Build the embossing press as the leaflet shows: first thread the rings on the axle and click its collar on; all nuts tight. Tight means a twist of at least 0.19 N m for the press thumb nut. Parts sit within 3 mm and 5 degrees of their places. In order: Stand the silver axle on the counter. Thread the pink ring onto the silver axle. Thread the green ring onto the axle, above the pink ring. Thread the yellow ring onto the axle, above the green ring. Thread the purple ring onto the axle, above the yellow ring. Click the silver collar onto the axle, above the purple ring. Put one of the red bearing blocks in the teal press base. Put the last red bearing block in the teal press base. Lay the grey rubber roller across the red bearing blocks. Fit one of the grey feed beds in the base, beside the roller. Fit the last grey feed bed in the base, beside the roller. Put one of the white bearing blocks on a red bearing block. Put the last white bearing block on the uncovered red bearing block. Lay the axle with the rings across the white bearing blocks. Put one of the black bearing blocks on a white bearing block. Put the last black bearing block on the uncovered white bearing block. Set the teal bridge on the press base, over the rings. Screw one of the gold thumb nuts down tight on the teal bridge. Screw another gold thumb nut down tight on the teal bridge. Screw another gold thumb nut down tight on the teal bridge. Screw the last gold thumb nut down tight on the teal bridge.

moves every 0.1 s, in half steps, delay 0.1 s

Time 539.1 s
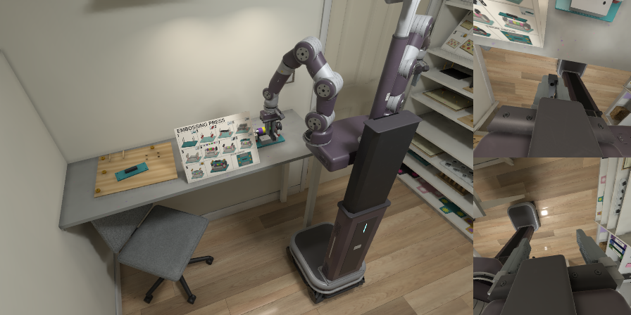C540 R724693610500600500594500534094e688599565 L533718552500600499594501533017e566604529

B499477500
B500484500
B500491500
hold
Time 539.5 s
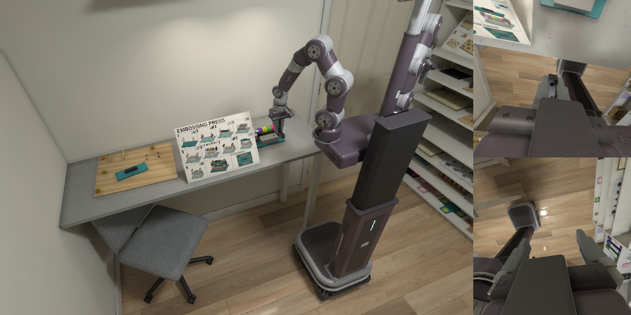C540 R733693613500600500594500533094e695599567 L542718554499600499594501533017e573604531

hold
hold
hold
hold
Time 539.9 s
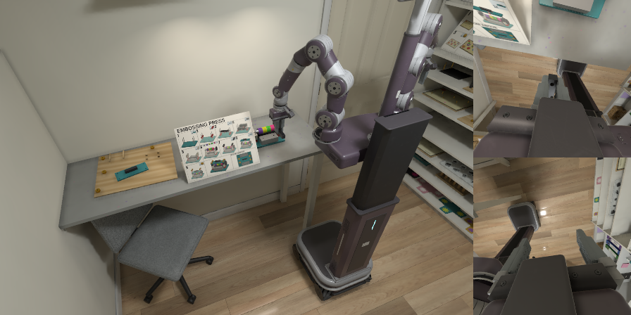C540 R732693613500600500594500534094e696599568 L541719554500600499594500533017e573604531

L499502516
L491506533
L484510549
L478512562
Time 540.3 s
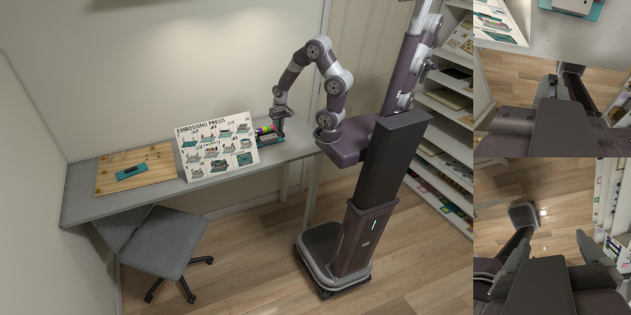C540 R733693613500600500594500533094e696599568 L540719559500600499594501533017e570606536

L478514567
L482512568
L482510568
L480512567
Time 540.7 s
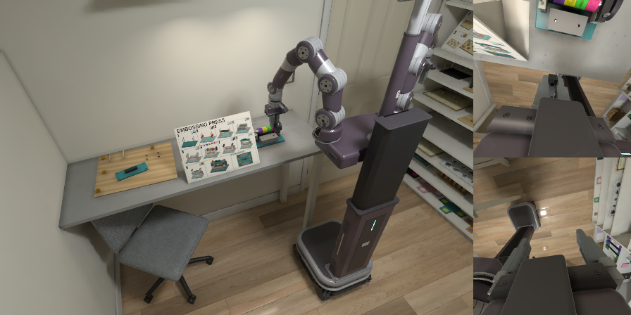C540 R733693613500600500594500534094e696599568 L536723574500600498594501533017e565611546

L480512567
L478512567
L478512567503500499500
L476512566
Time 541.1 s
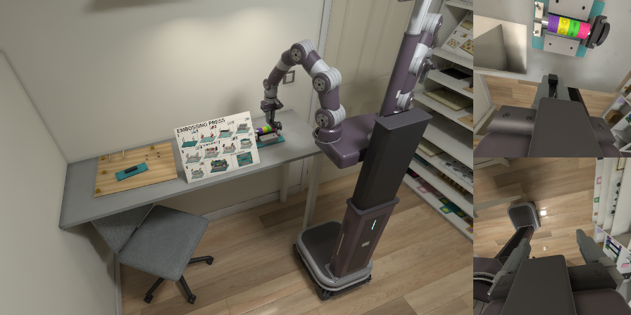C540 R733693613500600500594500534094e696599568 L531726589500600499594500533017e560617555

L471514562
L464516558
L455518546
L446520537
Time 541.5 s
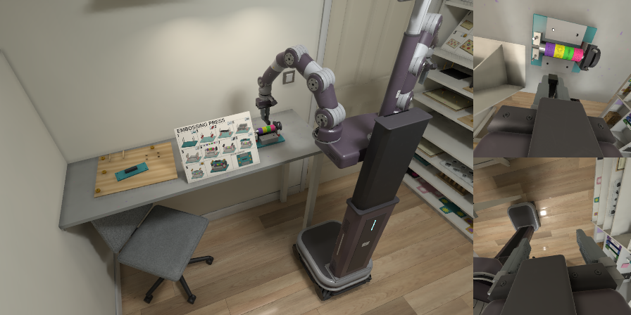C540 R733693613500600500594500533094e696599568 L524729603501600499594500533017e555626564

L440520529
L439518524
L453512516
L470510509
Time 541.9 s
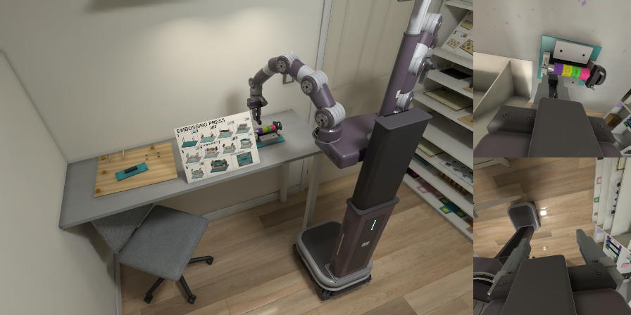C540 R733693613500600500594500533094e696599567 L512734610501600499594499533017e548636568

L487512502
L496514499
L501516498
L501514498
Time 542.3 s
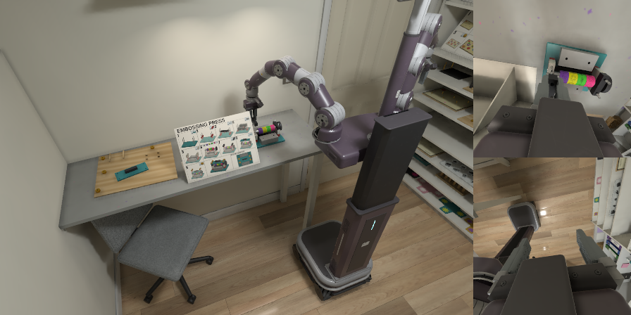C540 R733693613500600500594500533094e696599567 L509737611500600500594500533017e546639569

L501510498
L501508498
L501506496
L501504496
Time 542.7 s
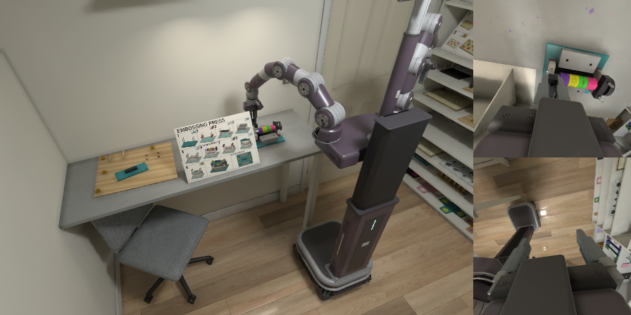C540 R733693613500600500594500534094e696599568 L509740611500600500594500533017e546640569

hold
hold
hold
L499500497
L497502495
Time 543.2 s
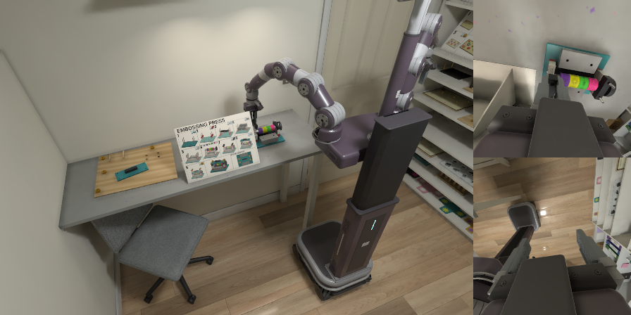C540 R733693613500600500594500533094e696599568 L509740610500600500594500533017e545641569

L498504493
L499504496
L501504498
L501502498
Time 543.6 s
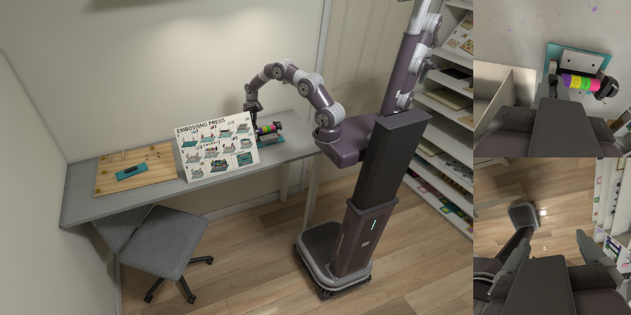C540 R733693613500600500594500533094e696599568 L509742610500600500594500533017e545641569

L501502498
L501502498
L501502498
L499502497
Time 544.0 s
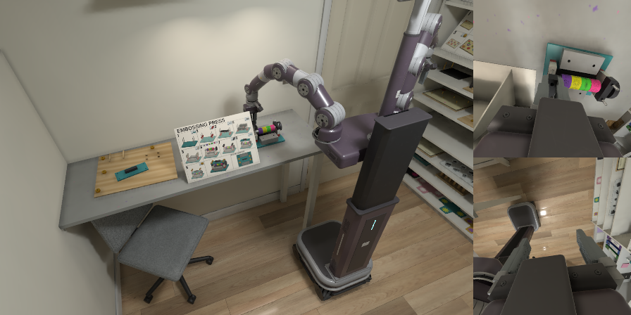C540 R733693613500600500594500533094e696599568 L509742610500600500594500533017e545642570

L501502498
L501502498
L501502498
L499502497
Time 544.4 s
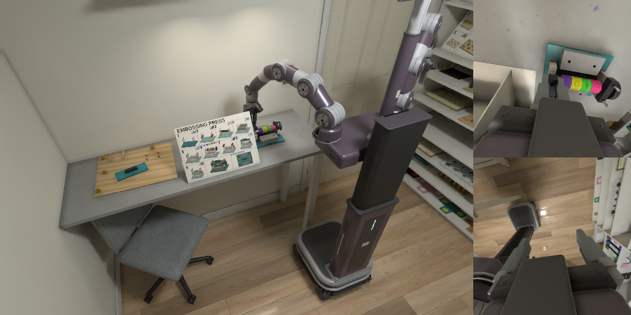C540 R733693613500600500594500533094e696599568 L509743610500600500594500533017e545643570

L499504497
L501506498
L501508498
L501510498
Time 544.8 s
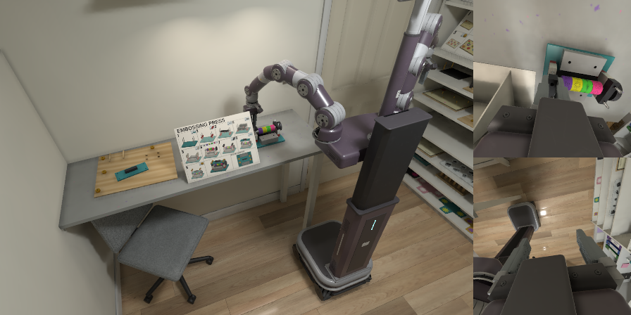C540 R733693613500600500594500533094e696599568 L509745610500600500594500533017e544644570

L501508498
L501508498
L501498498
hold
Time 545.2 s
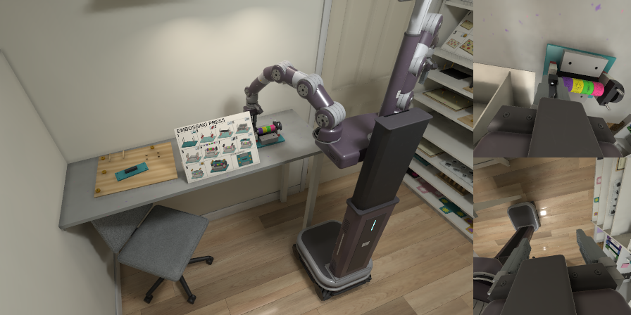C540 R733693613500600500594500533094e696599568 L509746610500600500594500533017e544644570

hold
hold
hold
hold
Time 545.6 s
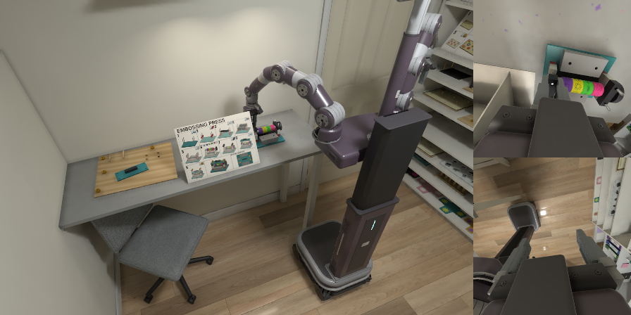C540 R733693613500600500594500533094e696599567 L509746610500600500594500533017e544644570

hold
L499502497
L499504497
L501498498
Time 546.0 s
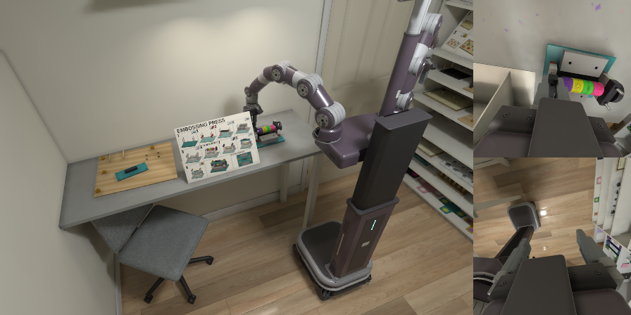C540 R733693613500600500594500533094e696599568 L509746610500600500594500533017e544644570

hold
hold
hold
hold
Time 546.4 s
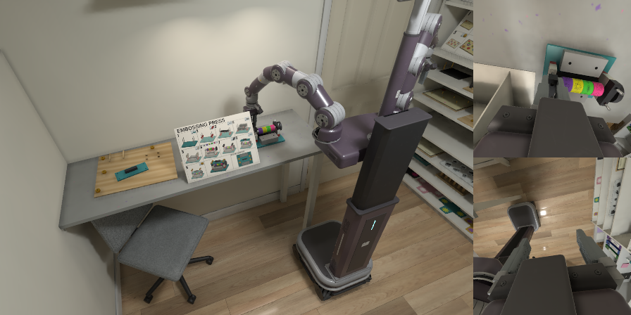C540 R733693613500600500594500534094e696599568 L509746610501600500594500533017e544644570

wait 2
L499500497
L501502498
L501504498
hold
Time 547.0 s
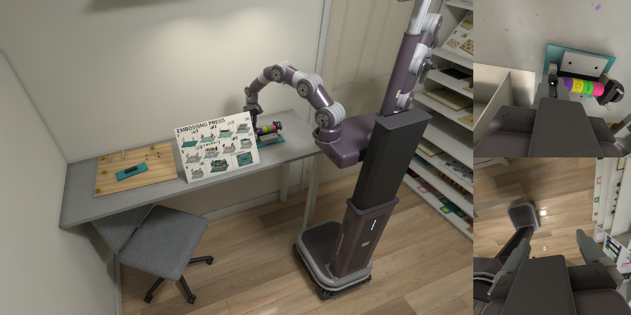C540 R733693613500600500594500533094e696599568 L509746610500600500594500533017e544644570

hold
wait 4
L503504499
L501504496
L500504494
